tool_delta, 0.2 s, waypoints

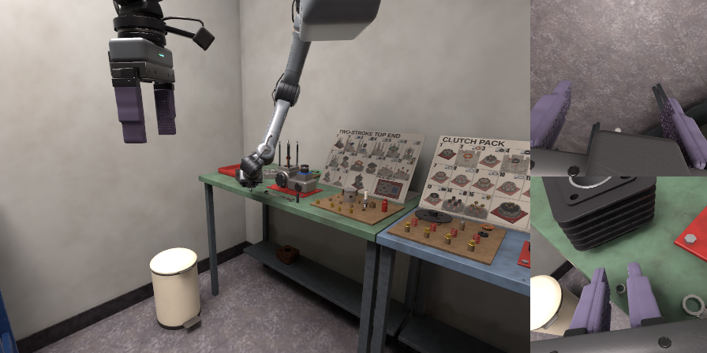R -68 364 1250, -5 57 82, 100 0 6, 21. L -174 42 442, 0 100 0, 9 0 100, 94. Base. Camera 403, 0 25 97, 100 1 0

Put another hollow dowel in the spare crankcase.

R485498509500500500500 L500500500 B500500500
